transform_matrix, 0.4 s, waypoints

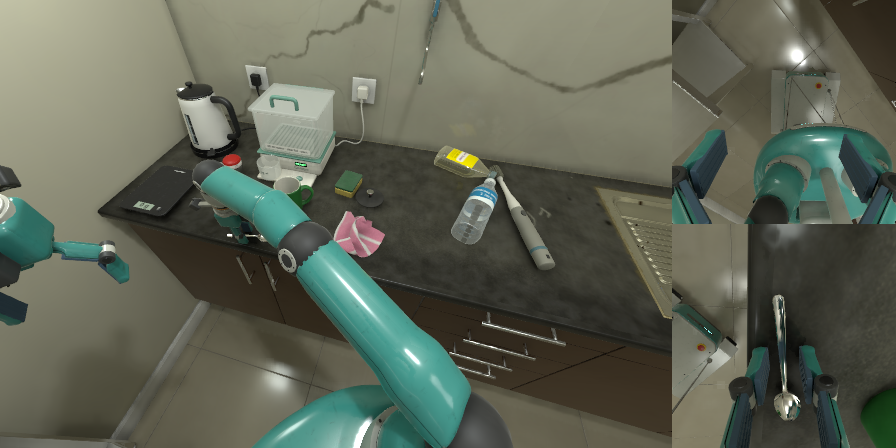R 673 -46 880, 11 -8 -99, 79 -59 14, 28. L 418 169 1167, 0 0 -100, 0 -100 0, 96. Camera 129 -38 1475, 57 -32 -76, -49 -87 0
right matrix: 0.597 0.794 0.111 0.673 0.802 -0.592 -0.081 -0.046 0.001 0.138 -0.990 0.880; gripper: 0.028
left matrix: 1.000 0.001 0.000 0.418 0.001 -1.000 -0.001 0.169 0.000 0.001 -1.000 1.167; gripper: 0.096

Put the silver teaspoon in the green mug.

right matrix: 0.598 0.794 0.114 0.672 0.802 -0.592 -0.080 -0.046 0.004 0.139 -0.990 0.878
